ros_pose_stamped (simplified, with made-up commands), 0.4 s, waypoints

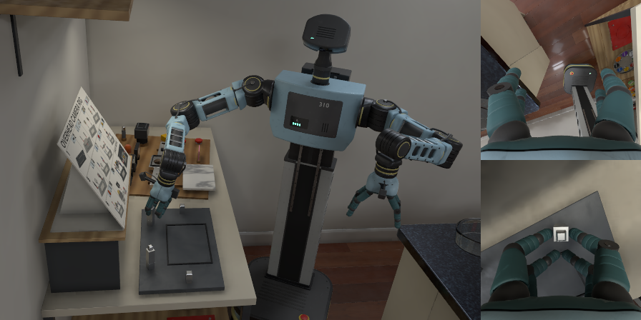R 498 -423 78, -1 -26 -97, -100 -3 2, 22, tips 19 -19 130, 19 19 131, -19 9 127, -19 -9 127. L 517 265 284, 0 0 -100, 0 -100 0, 112, tips 19 66 131, 19 -66 131, -19 -66 131, -19 66 131. Base. Camera 1672 181 978, -86 -24 -46, -31 95 9
right_pose: {position: {x: 0.4979, y: -0.4234, z: 0.0775}, orientation: {x: 0.713, y: -0.688, z: 0.087, w: 0.100}}
right_gripper: {position: 0.0217}
right_thumb: {thumb_x: 0.0186, thumb_y: -0.0190, thumb_z: 0.1298}
right_index: {index_x: 0.0186, index_y: 0.0189, index_z: 0.1307}
right_middle: {middle_x: -0.0186, middle_y: 0.0092, middle_z: 0.1274}
right_ring: {ring_x: -0.0186, ring_y: -0.0090, ring_z: 0.1273}
left_pose: {position: {x: 0.5172, y: 0.2654, z: 0.2839}, orientation: {x: -1.000, y: 0.000, z: 0.001, w: 0.000}}
left_gripper: {position: 0.1117}
left_thumb: {thumb_x: 0.0186, thumb_y: 0.0661, thumb_z: 0.1310}
left_index: {index_x: 0.0186, index_y: -0.0661, index_z: 0.1310}
left_middle: {middle_x: -0.0186, middle_y: -0.0661, middle_z: 0.1310}
left_ring: {ring_x: -0.0186, ring_y: 0.0661, ring_z: 0.1310}
base: {forward: 0.0000, left: 0.0000, turn_left: 0.000}

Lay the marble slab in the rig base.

right_pose: {position: {x: 0.4979, y: -0.4235, z: 0.0776}, orientation: {x: 0.713, y: -0.688, z: 0.087, w: 0.099}}
right_gripper: {position: 0.0362}
right_thumb: {thumb_x: 0.0186, thumb_y: -0.0258, thumb_z: 0.1311}
right_index: {index_x: 0.0186, index_y: 0.0270, index_z: 0.1308}
right_middle: {middle_x: -0.0186, middle_y: 0.0249, middle_z: 0.1308}
right_ring: {ring_x: -0.0186, ring_y: -0.0249, ring_z: 0.1306}
left_pose: {position: {x: 0.5171, y: 0.2654, z: 0.2841}, orientation: {x: -1.000, y: 0.000, z: 0.001, w: 0.000}}
